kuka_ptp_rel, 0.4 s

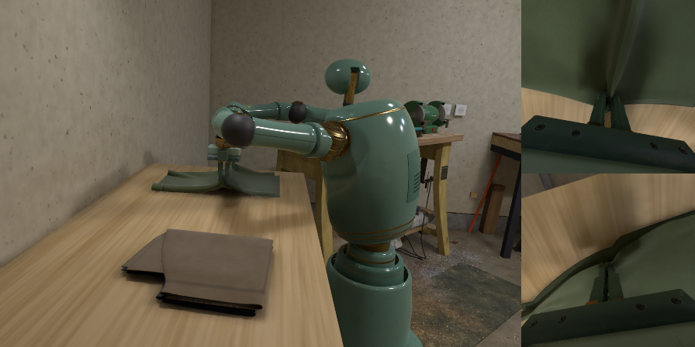R joints 117 -16 -99 48 -110 105 91, 578 119 855, 0 0 -100, -88 -48 0, 4. L joints 131 67 -110 121 -115 104 -42, 472 311 854, 0 0 -100, -88 -48 0, 10. Torso joints 154. Base. Camera -293 1326 1231, 50 -83 -27, -85 -53 6

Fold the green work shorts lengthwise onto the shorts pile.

R: PTP_REL {A1 -0.26, A2 -0.10, A3 -0.05, A4 -0.15, A5 -0.05, A6 -0.18, A7 0.03}
R: GRIP(34.4)
L: GRIP(6.5)
